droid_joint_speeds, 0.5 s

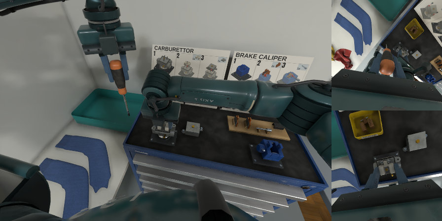R joints 86 -3 -92 88 -109 88 90, 425 111 84, 27 1 -96, 4 -100 0, 41. L joints 126 52 -103 108 -66 98 86, 406 231 274, 2 2 -100, 51 -86 -1, 29. Torso joints 501. Base. Head 15 44. Camera 108 20 472, 70 18 -70, 25 -97 0

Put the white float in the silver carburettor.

[0.01, 0.00, 0.01, 0.01, 0.01, 0.01, 0.00, 0.52, 0.00, 0.00, 0.00, 0.00, 0.00, 0.00, 0.00, 1.00, 0.000, 0.000, 0.000, 0.000, 0.00, 0.00]
